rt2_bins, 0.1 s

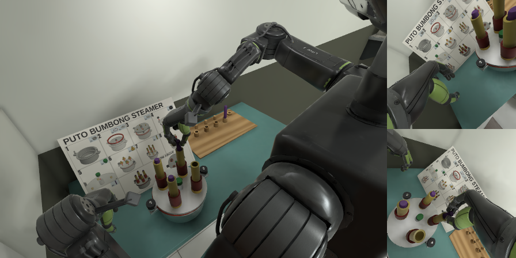R 398 111 1063, 3 1 -100, 89 45 3, 8, tips 14 35 124, 23 57 125, 6 58 124, -10 42 58, -22 41 53. L 369 369 972, 0 0 -100, -93 36 0, 41, tips 15 -19 124, 23 -75 125, 6 -75 125, -10 -40 66, -22 -39 60. Base. Camera 11 356 1470, 61 -49 -62, -66 -75 -6

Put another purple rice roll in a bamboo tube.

0 128 128 126 128 128 128 255 128 128 128 128 128 128 128 128 128 128 128 128 128 128 128 128 128 128 128 128 128 147 128 128 128 128 128 128 128 128 128 128 128 128 128 128 128 128 128 128
